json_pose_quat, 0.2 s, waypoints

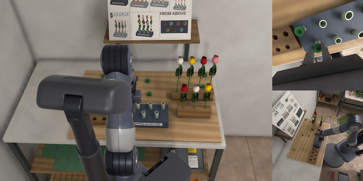R 328 -261 917, 0 0 -100, -71 -71 0, 23. Base. Camera -423 293 2014, 54 -43 -72, -66 -75 -5
{"arm": {"position": [0.328, -0.261, 0.917], "rotation": [0.001, 0.924, -0.383, 0.001], "gripper": 0.023}, "base": [0.000, 0.000, 0.000]}

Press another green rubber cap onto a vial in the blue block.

{"arm": {"position": [0.328, -0.261, 0.911], "rotation": [0.002, 0.924, -0.383, -0.001], "gripper": 0.000}}
